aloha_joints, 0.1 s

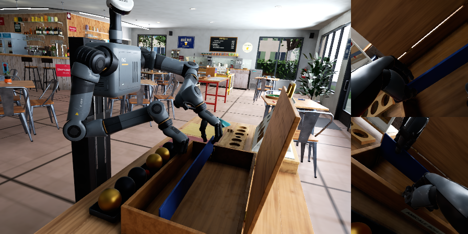R joints -13 13 -30 126 -16 -77 37, 442 -155 87, 2 2 -100, 99 -12 1, 0, tips 37 65 101, 25 43 64, 6 40 65, -13 37 60. L joints 75 34 -92 104 36 -69 95, 555 -62 145, 0 0 -100, -99 12 0, 21, tips 17 -28 124, 25 -66 125, 6 -66 125, -14 -66 121. Torso joints 701. Base. Camera 658 -1013 495, -26 93 -26, 96 29 6
[1.315, 0.594, -1.612, 1.813, 0.624, -1.200, 1.665, 0.22, 0.017, -0.028, 0.124, 0.025, -0.066, 0.125, 0.006, -0.066, 0.125, -0.014, -0.066, 0.121, -0.234, 0.234, -0.524, 2.197, -0.277, -1.337, 0.641, 0.00, 0.037, 0.065, 0.101, 0.025, 0.043, 0.064, 0.006, 0.040, 0.065, -0.013, 0.037, 0.060, 0.701, 0.000, 0.000, 0.000]

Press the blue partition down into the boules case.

[1.330, 0.566, -1.608, 1.724, 0.664, -1.153, 1.618, 0.20, 0.017, -0.029, 0.124, 0.025, -0.065, 0.124, 0.006, -0.065, 0.124, -0.014, -0.066, 0.121, -0.232, 0.236, -0.529, 2.168, -0.284, -1.332, 0.645, 0.00, 0.035, 0.066, 0.102, 0.025, 0.042, 0.064, 0.006, 0.040, 0.064, -0.013, 0.038, 0.060, 0.700, 0.000, 0.000, 0.000]
